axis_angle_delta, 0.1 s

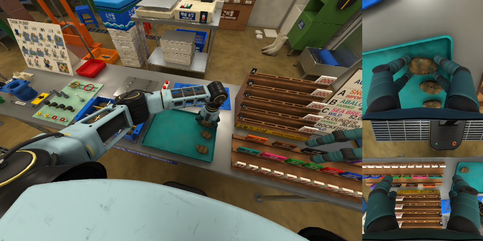R 283 -313 312, 0 0 -100, 0 100 0, 112, tips 19 -66 131, 19 66 131, -19 66 131, -19 -66 131. L 483 -29 20, 0 0 -100, -21 -98 0, 41, tips 19 28 131, 19 -29 131, -19 -27 131, -19 27 131. Base. Camera 126 16 572, 52 14 -84, 25 -97 0

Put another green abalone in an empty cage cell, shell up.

right position: 0.0 0.0 0.0; rotation: -0.53 0.85 0.08 0.1; thumb: 0.0 0.0 0.0; index: 0.0 0.0 0.0; middle: 0.0 0.0 0.0; ring: 0.0 0.0 0.0
left position: 0.0 0.1 2.6; gripper: 3.7; thumb: 0.0 -0.1 0.0; index: 0.0 0.3 0.0; middle: 0.0 0.1 0.0; ring: 0.0 -0.3 0.0
base: 0.0 0.0 0.0
